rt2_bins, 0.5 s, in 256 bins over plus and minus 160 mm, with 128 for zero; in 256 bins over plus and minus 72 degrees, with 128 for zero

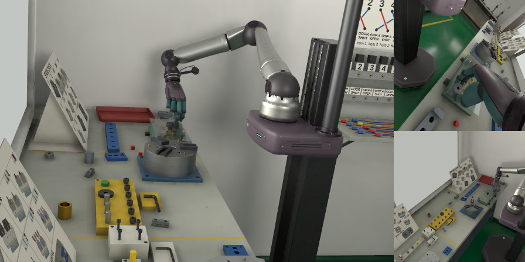R 357 -277 71, -1 0 -100, -9 100 0, 21, tips 15 29 124, 25 65 126, 6 65 125, -10 42 56, -22 42 50. Base. Camera 806 1627 631, -26 -92 -30, -97 23 11

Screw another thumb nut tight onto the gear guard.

0 126 128 128 127 128 61 239 128 128 128 128 128 128 128 128 128 128 128 128 128 128 128 128 128 128
